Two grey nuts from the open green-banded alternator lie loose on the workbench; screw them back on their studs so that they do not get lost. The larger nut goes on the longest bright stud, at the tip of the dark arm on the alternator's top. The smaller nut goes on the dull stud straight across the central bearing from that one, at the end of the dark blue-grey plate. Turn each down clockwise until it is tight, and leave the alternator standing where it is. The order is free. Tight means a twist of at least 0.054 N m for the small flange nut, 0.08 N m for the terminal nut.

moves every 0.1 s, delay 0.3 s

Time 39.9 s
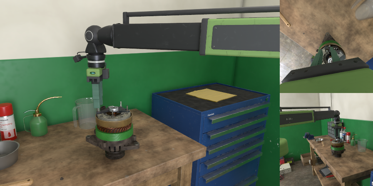C515 R459570455500600500507500600031e481503443

R500491500e500491500
R500484500e500484499
R500480500e500481499
R500484500
hold
R500497500
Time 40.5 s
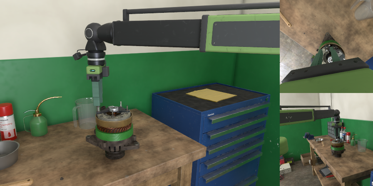C515 R459567455500600500507500600031e481501443

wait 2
R500500500500499500500
R499499499500497500500
R498499498500494500500
R496500496500489500500
R494500494500483500500
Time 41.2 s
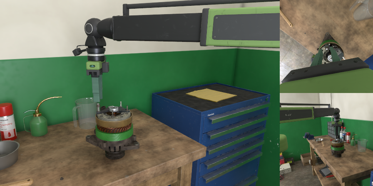C515 R459564455500600500506500600031e481497443

R493500492500478500500
R491500490500473500500
R490500488500468500500
R488500485500463500500
R486500483500458500500
